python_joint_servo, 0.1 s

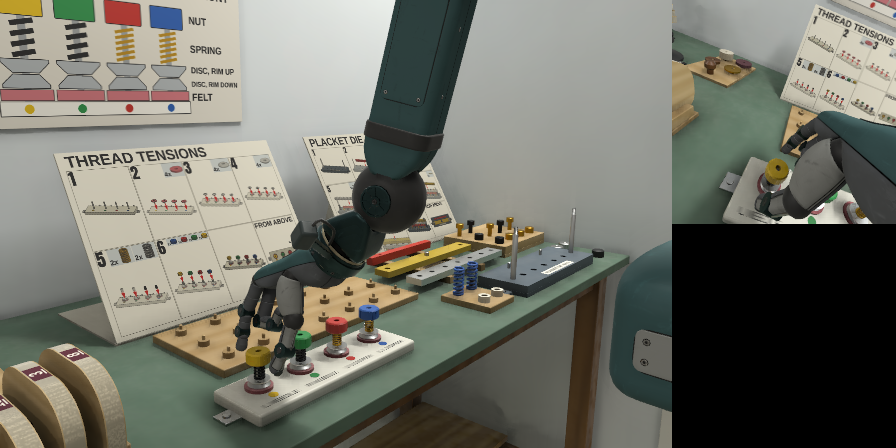R joints -21 38 129 -30 32, 516 204 61, 5 36 -93, 100 -8 2, 40, tips 16 9 124, 15 85 125, 6 44 70. Torso joints 654. Camera -17 574 341, 72 -66 -20, -68 -74 0
arm.servo_j([-0.359, 0.655, 2.253, -0.515, 0.557])
arm.gripper.move(0.040)
arm.move_thumb(0.016, 0.009, 0.124)
arm.move_index(0.015, 0.085, 0.125)
arm.move_middle(0.006, 0.044, 0.070)
torso.move(0.654)

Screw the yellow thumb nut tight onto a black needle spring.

arm.move_thumb(0.015, 0.010, 0.124)
arm.move_index(0.015, 0.084, 0.125)
arm.move_middle(0.006, 0.044, 0.074)
